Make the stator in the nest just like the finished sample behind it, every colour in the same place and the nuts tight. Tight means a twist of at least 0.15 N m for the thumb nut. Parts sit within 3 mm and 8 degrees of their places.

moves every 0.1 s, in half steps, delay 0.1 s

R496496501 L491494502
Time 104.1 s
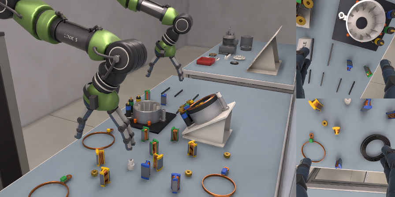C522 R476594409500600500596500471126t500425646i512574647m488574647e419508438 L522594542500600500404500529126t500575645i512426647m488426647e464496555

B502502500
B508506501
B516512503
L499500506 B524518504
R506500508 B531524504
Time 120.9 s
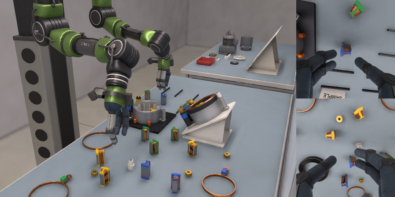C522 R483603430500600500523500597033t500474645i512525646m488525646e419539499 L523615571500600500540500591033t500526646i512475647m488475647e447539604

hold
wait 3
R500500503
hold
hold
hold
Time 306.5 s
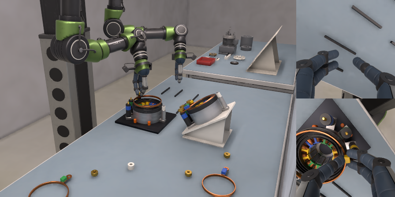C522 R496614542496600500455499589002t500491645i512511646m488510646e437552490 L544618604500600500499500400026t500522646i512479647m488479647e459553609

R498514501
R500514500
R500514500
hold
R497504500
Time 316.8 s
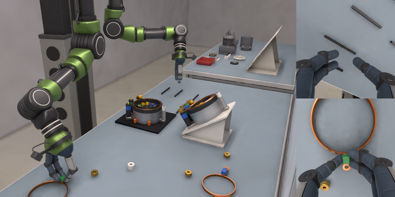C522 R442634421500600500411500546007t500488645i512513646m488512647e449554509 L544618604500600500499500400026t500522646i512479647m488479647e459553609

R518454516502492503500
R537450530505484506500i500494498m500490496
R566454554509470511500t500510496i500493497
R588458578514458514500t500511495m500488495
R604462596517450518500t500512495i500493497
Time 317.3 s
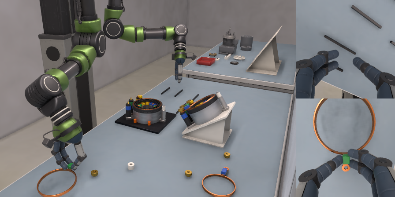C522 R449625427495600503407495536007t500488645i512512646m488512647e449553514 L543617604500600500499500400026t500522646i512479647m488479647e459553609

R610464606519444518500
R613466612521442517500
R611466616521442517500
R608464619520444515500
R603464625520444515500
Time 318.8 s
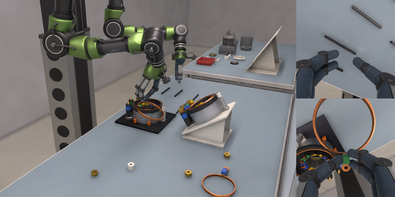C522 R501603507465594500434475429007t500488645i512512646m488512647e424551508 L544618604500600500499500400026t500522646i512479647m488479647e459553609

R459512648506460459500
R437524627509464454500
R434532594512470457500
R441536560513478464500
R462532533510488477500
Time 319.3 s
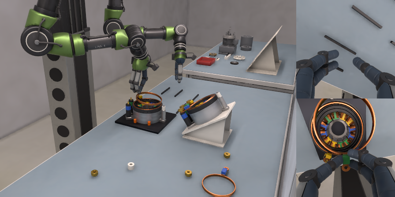C522 R492606533492600496451493413007t500488645i512512646m488512647e410545490 L543618604500600500499500400026t500522646i512479647m488479647e459553609

R478526515507494487500t500511496i500492497
hold
hold
R497502502
hold
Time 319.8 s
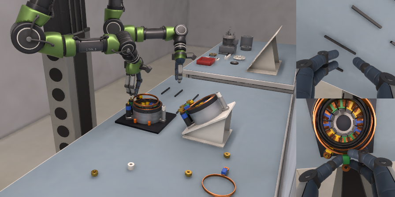C522 R489610536500600500454500411007t500488645i512512646m488512647e405541482 L544618604500600500499500400026t500522646i512479647m488479647e459553609

hold
hold
R500500500498498497500
R501500502492494493500
R501502502487490490500
R501502502483488488500
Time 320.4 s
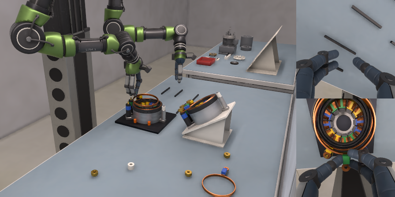C522 R489611536501600499455499411007t500488645i512512646m488512647e405541481 L543618604500600500499500400026t500522646i512479647m488479647e459553609

R501504502484490490500
R501508502
R500510500
R500512500499498498500
R498514501
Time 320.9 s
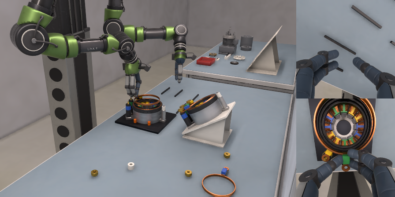C522 R489612536507599490460494408007t500488645i512512646m488512647e409541476 L544618604500600500499500400026t500522646i512479647m488479647e459553609

R498514501
R498514501
R500514500
R500514500
R500514500
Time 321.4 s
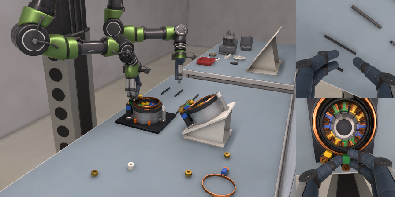C522 R489615536507599490461494408007t500488645i512512646m488512647e409542477 L543618604500600500499500400026t500522646i512479647m488479647e459553609

R498514501
R498510501
hold
R500498500
R499498498t500509497i500491496m500487495
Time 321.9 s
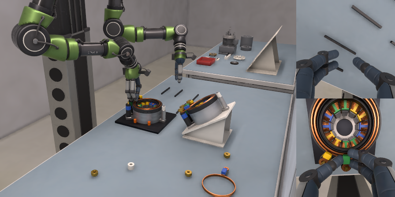C522 R490617536508599490461494408006t500489645i512512646m488512647e410542477 L543618604500600500499500400026t500522646i512479647m488479647e459553609

hold
hold
hold
hold
Rt500508496i500494497m500491496
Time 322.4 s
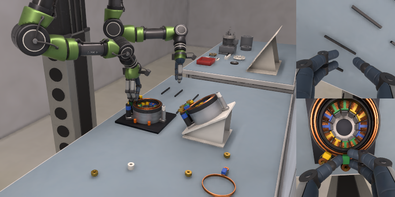C522 R489617536507599490461494408007t500488646i512512645m488511647e410542477 L543618604500600500499500400026t500522646i512479647m488479647e459553609

Rt500503499i500498499m500496499
Rt500499500i500501500m500501500
Rt500498500i500502500m500502500
Rm500502500
Ri500501500
hold
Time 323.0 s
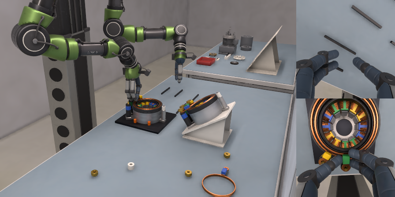C522 R490617536508599490461494408011t500486645i512514646m488514647e410542477 L543618604500600500499500400026t500522646i512479647m488479647e459553609

R498498501t500499500
R498494501
R500484500
R503474498500502500500t500497500i500503500m500503500
R517466492498508501500t500493500i500507500m500507499
R538462483495518504500i500505500
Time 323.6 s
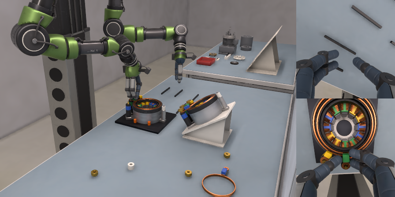C522 R490614536507599490460494408015t500483645i512516646m488516647e409542477 L543618604500600500499500400026t500522646i512479647m488479647e459553609

R569460465492532506500i500504501
R597464445491546507500m500502500
R617468425491558507500
R623472407493564508500
R615474388497566505500
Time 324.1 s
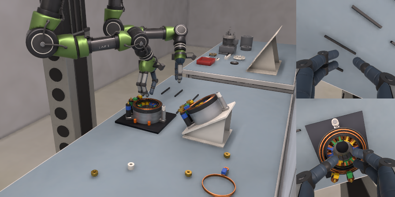C522 R506607526499599485437488423026t500478645i512521647m488521646e414546490 L543618604500600500499500400026t500522646i512479647m488479647e459553609

R603476372500568500500
R585480360502568496500
R573488355504568492500
R567500350505566491500
R567514350507564489500
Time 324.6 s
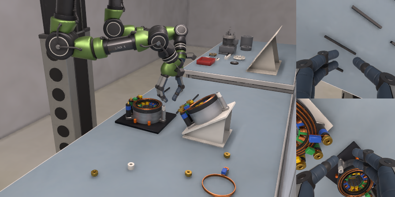C522 R526603500493599489409489460026t500478645i512521647m488521646e427552504 L544618604500600500499500400026t500522646i512479647m488479647e459553609

R569526353508560488500
R572538356510558490500
R577544359511556491500
R578548361511554491500
R580550362511552491500
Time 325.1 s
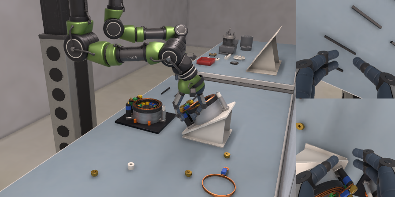C522 R541610471497600500400497501026t500478645i512521647m488521646e444554505 L544618604500600500499500400026t500522646i512479647m488479647e459553609

R580550362511550491500
R578550364512550493500
R576550368512548493500
R567546382512542493500
R554542401509536493500
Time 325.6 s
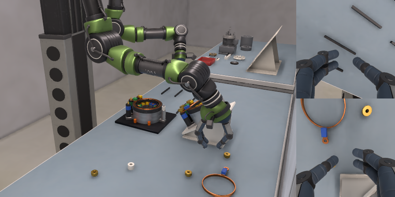C522 R558620443503599510406499535026t500478645i512521647m488521646e466551492 L544618604500600500499500400026t500522646i512479647m488479647e459553609

R536534433506524495500
R520524461502516496500
hold
R502506496
hold
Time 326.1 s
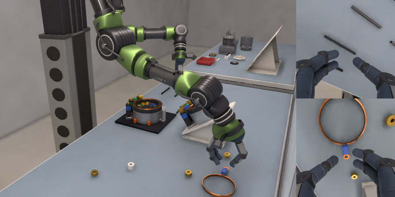C522 R564626432507599513412500548026t500478645i512521647m488521646e477546482 L544618604500600500499500400026t500522646i512479647m488479647e459553609

R498500501500500500500
hold
hold
R498516501500498500500
R498530504
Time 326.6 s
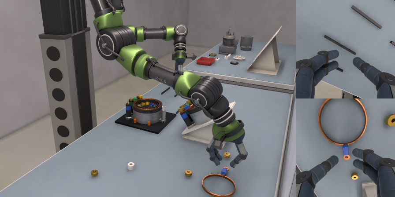C522 R564626432507599513412500548026t500478645i512521647m488521646e478546481 L544618604500600500499500400026t500522646i512479647m488479647e459553609

R498538504
R500536503
R498528501
R498522501
hold
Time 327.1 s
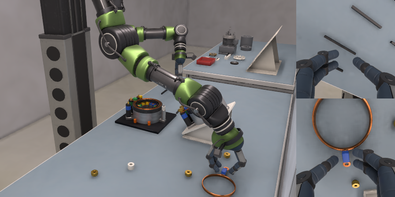C522 R564633432507599513412500548026t500478645i512521647m488521646e480545480 L544618604500600500499500400026t500522646i512479647m488479647e459553609

hold
hold
Rt500504500i500497500m500496500
Rt500505500i500496500
Rt500505500m500496500
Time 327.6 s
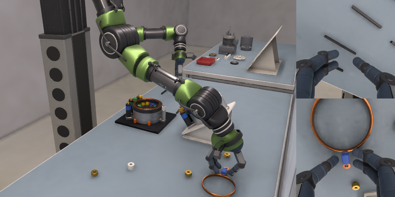C522 R564634432507599513412500548023t500480645i512519646m488519646e481544479 L543618604500600500499500400026t500522646i512479647m488479647e459553609

Rt500505500i500496501m500496500
Rt500505500i500497501m500496500
Rt500505500i500497501m500496500
Rt500505500i500496500m500496500
Rt500500499i500495500m500495500
Rt500499499m500501500
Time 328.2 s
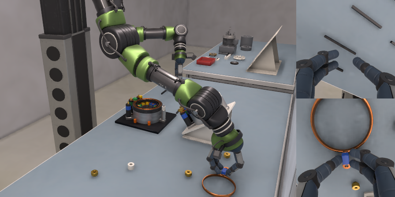C522 R564634432507599513412500548011t500486646i512516647m488514647e481544479 L543618604500600500499500400026t500522646i512479647m488479647e459553609

Ri500494500m500501500
Ri500494500
Ri500499500m500499500
Rt500505498i500497498m500495498
Rt500510496i500493497m500492497
Rt500513494i500491496m500490496
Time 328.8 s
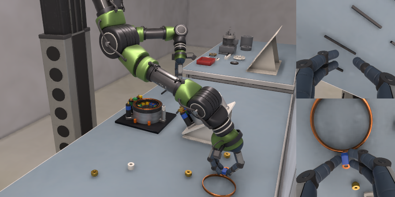C522 R564634432507599513412500548011t500485645i512512646m488513647e481544479 L544618604500600500499500400026t500522646i512479647m488479647e459553609

Rt500512495i500491497
hold
Rt500511496
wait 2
R498496501
R498490501
R500478503502498499500
R498464504500496500500
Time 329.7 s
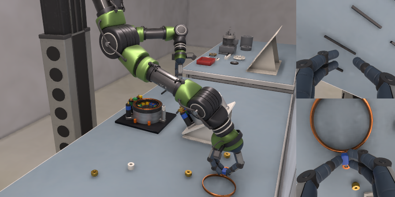C522 R564634432507599513412500548008t500486645i512512646m488512646e481544479 L544618604500600500499500400026t500522646i512479647m488479647e459553609

R487452516500490500500
R473444534497480502500
R453442560497464505500
R435444585496450508500
R419444603496436508500
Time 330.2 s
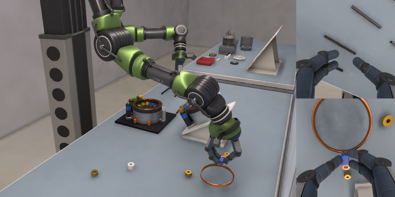C522 R561625436504599513408499538008t500487644i512512646m488512646e474548485 L544618604500600500499500400026t500522646i512479647m488479647e459553609

R411444612498430507500
R406444616498426507500
R403446616499424506500
R401446617502422506500
R401446617502422506500
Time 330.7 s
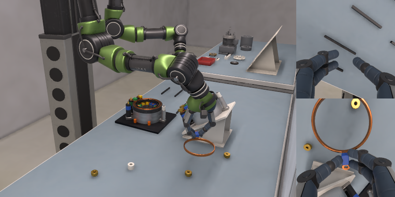C522 R543614458494599509400495492008t500487644i512512646m488512646e456553498 L544618604500600500499500400026t500522646i512479647m488479647e459553609

R401446617504422505500
R400448618504422505500
R400454618505420503500
R401460620507420505500
R404472623509418505500
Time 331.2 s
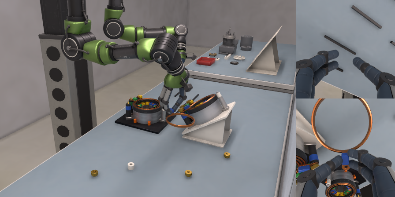C522 R523603482487599505420493441008t500487644i512512646m488512646e439553508 L544618604500600500499500400026t500522646i512479647m488479647e459553609

R406484626509416505500
R409500629511416504500
R409514626510416503500t500510496i500490496
R406528623510420500500
R407536615509426498500
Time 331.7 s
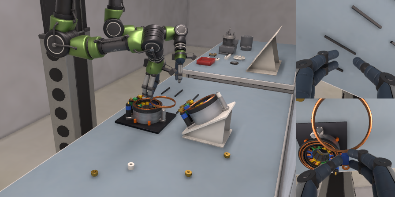C522 R504601508483599501466495406008t500487644i512512646m488512646e423551508 L544618604500600500499500400026t500522646i512479647m488479647e459553609

R418542596509438498500
R434544571508454497500
R457536545506470498500
R476528524
hold
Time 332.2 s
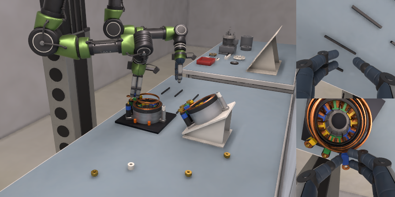C522 R489608526485599498507499400008t500487644i512512646m488512646e413547500 L543618604500600500499500400026t500522646i512479647m488479647e459553609

hold
hold
hold
hold
R500500500499498496500
R503500500495496491500
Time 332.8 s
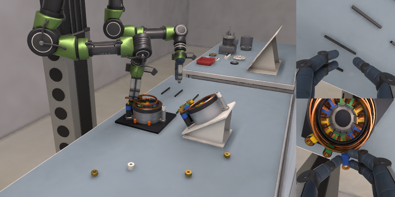C522 R488611527485599499510500400008t500487644i512512646m488512646e413547499 L544618604500600500499500400026t500522646i512479647m488479647e459553609

R504504502493496491500
R504508502
R501512502
R500514500
R497514500
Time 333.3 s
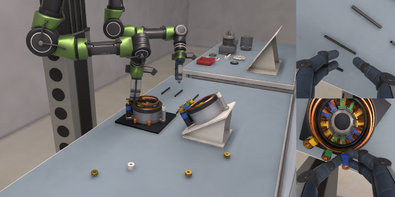C522 R489612527490599495512496401008t500487644i512512646m488512646e412547497 L543618604500600500499500400026t500522646i512479647m488479647e459553609

R500514500
R500514500
R500514500
R497514500
R497514500
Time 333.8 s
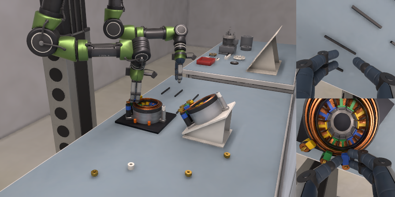C522 R489615527490599495511496401008t500487644i512512646m488512646e413547497 L544618604500600500499500400026t500522646i512479647m488479647e459553609

R498512501
R498508501
hold
Rt500509497i500489496
hold
hold
R500500500
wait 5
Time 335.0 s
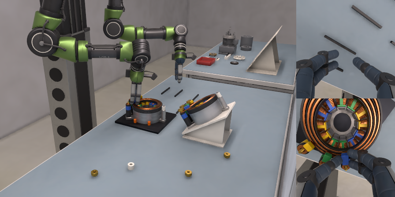C522 R489617527490599495511496401010t500486645i512512647m488512646e413547497 L543618604500600500499500400026t500522646i512479647m488479647e459553609

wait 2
Rt500507498i500492497m500494498
Rt500503499i500497499m500498499
Rt500499500i500501500m500501500
Rt500498500i500502500m500502500
Rt500498500i500502500m500502500
Rt500498500
hold
R498498501t500498500
R497496500i500501500
R500486500
R505474496499496498500t500494501i500505500m500504500
R518466483496488495500t500494501i500507500m500507500
R535464464494476492500
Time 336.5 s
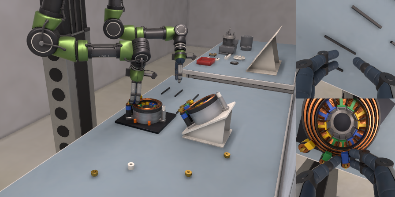C522 R489615527490599495512496401016t500482645i512515646m488515646e413547497 L544618604500600500499500400026t500522646i512479647m488479647e459553609

R560472437489460486500i500504500m500505500
R577486410485448481500
R583504393483438478500t500499500
R579522384481434477500
R569538384481432479500
